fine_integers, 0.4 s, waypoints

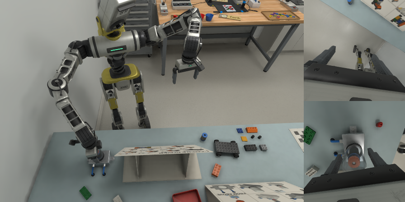R 591 -241 82, 0 0 -100, -100 8 0, 79. L 446 300 344, 0 0 -100, 0 -100 0, 110. Base. Camera 1018 -55 958, -61 18 -77, 30 95 -1
59124,-24064,8197,21271,-23088,-6,7894,44571,30004,34379,31415,7,13,11000,0,0,0

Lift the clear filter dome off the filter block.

59085,-24015,8201,10400,-29617,-18,7894,44565,30004,34362,31416,5,11,11000,0,-4,1
